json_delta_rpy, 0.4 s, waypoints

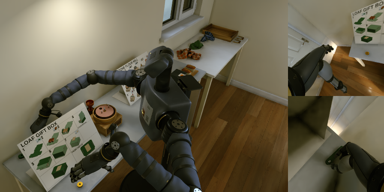R 688 -226 871, -1 0 -100, 76 65 0, 12, tips 15 28 125, 15 65 126, 6 44 74, -10 40 66, -22 39 60. L 455 284 1138, 0 0 -100, -98 18 0, 96, tips 15 28 114, 21 -121 114, 4 -122 115, -13 -122 112, -29 -118 91. Base. Camera 496 837 1954, -31 -73 -61, -94 34 7

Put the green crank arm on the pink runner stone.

{"right": {"position": {"x": 7.5, "y": 4.6, "z": -9.2}, "rotation": {"roll": -0.1, "pitch": -0.2, "yaw": -0.3}, "thumb": {"thumb_x": 0.2, "thumb_y": 0.1, "thumb_z": 0.0}, "index": {"index_x": 0.6, "index_y": 0.4, "index_z": -0.4}, "middle": {"middle_x": -0.1, "middle_y": -0.1, "middle_z": 0.5}, "ring": {"ring_x": -0.1, "ring_y": -0.5, "ring_z": 0.1}, "little": {"little_x": 0.4, "little_y": -0.2, "little_z": -0.5}}, "left": {"position": {"x": -0.5, "y": -0.3, "z": 0.3}, "thumb": {"thumb_x": -0.2, "thumb_y": -0.2, "thumb_z": 0.1}, "index": {"index_x": 0.2, "index_y": -0.2, "index_z": -0.1}, "middle": {"middle_x": 0.0, "middle_y": 0.1, "middle_z": 0.0}, "ring": {"ring_x": 0.0, "ring_y": -0.1, "ring_z": -0.1}, "little": {"little_x": 0.1, "little_y": -0.1, "little_z": 0.8}}}
